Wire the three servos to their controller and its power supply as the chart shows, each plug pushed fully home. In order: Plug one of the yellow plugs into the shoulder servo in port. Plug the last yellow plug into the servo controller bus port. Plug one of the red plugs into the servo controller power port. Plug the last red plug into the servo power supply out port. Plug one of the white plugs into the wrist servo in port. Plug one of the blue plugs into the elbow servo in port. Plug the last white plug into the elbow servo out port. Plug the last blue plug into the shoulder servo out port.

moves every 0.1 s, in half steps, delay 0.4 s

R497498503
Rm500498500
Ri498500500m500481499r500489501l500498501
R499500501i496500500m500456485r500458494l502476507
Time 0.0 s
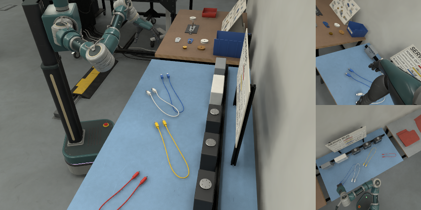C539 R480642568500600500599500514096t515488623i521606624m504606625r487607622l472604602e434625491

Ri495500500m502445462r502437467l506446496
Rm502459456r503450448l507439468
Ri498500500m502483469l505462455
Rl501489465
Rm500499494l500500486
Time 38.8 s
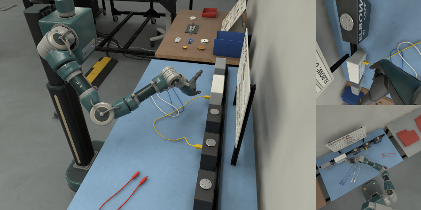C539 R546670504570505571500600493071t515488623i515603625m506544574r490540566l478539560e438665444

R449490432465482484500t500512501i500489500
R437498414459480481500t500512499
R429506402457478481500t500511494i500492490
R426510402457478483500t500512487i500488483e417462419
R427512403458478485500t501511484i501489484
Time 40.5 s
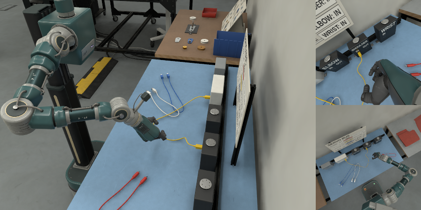C539 R493682431537565567557541429016t517525606i517567608m506544574r490540566l478539560e380625402

R436538415459480498500i500501500
R445540428462482500500
R457540444466484502500
R471538461476488501500
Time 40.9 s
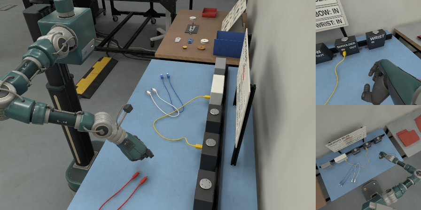C539 R479689410529582550570518430013t517526606i517566607m506544574r490541566l479539560e373608401

R484534480484492501500
R492520494
hold
hold
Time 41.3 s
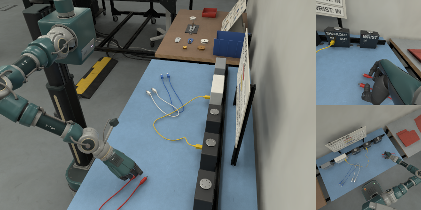C539 R470697396524591534577503436014t517527606i517567607m506544575r490540567l479539560e372604402

hold
R502510514497500500500t501501500
R508522523t501505499i501496499m500500499r500500499l500501499
R508530523t501502500i500498500m500500499l500501500
R505530514t500503499i500497499
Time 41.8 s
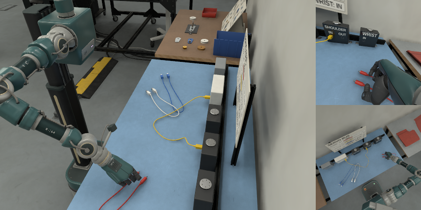C539 R468701394523593530579500438014t517527606i517567607m506544575r490540567l479539560e372606402

R500530508t501508497i501492497m500500497r500500497l500500498
R497526506t500499500i500499500m500500501r500500501l500499500
R497522503t500503499i500496499m500500499r500500499l500500499
R498518504t499496502i499504502m500500502r500500502l500500501
